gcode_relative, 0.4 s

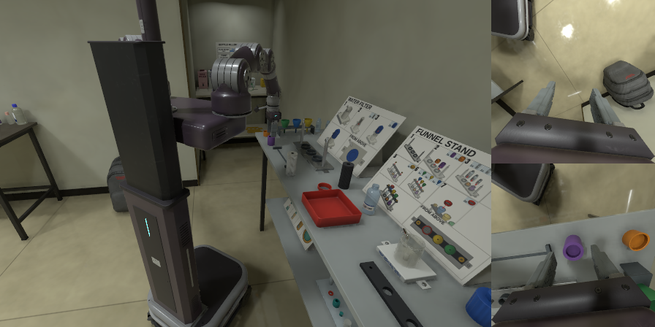R 586 -86 74, 0 0 -100, 73 68 0, 66. L 262 634 72, 0 0 -100, 0 100 0, 66. Base. Camera -566 -626 533, 76 47 -46, 53 -85 0

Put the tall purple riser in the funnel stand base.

T1 G91 G1 X0.4 Y-2.2 Z-23.2 A-0.1 B0.4 C-2.0 S65.9
